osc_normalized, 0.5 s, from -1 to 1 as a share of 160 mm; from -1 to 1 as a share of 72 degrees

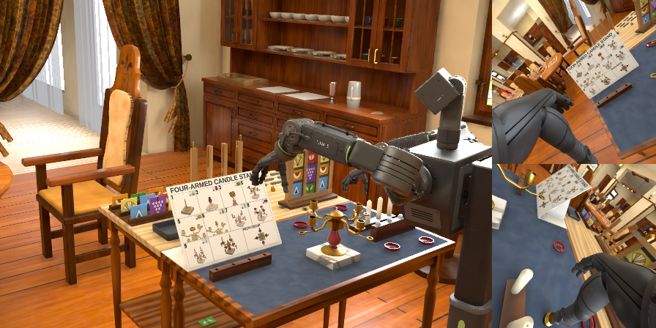R 567 -330 149, 0 1 -100, 79 61 1, 66, tips 13 0 104, 20 79 105, 6 78 106, -8 34 56, -18 33 50. L 341 454 404, 0 0 -100, -100 0 0, 81, tips 13 10 103, 18 -89 104, 3 -90 105, -11 -90 102, -24 -88 86. Base. Camera -666 1611 918, 67 -69 -28, -71 -70 3

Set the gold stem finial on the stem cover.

[0.064, -0.144, -0.360, 0.000, 0.003, 0.001, -0.62, 0.000, 0.000, 0.000, 0.000, 0.000, 0.000, 0.000, 0.000, 0.000, 0.000, 0.000, 0.000, 0.000, 0.000, 0.000, 0.000, 0.000, 0.000, 0.000, 0.000, 0.000, -1.00, 0.000, 0.000, 0.000, 0.000, 0.000, 0.000, 0.000, 0.000, 0.000, 0.000, 0.000, 0.000, 0.000, 0.000, 0.000, 0.000, 0.000, 0.000]
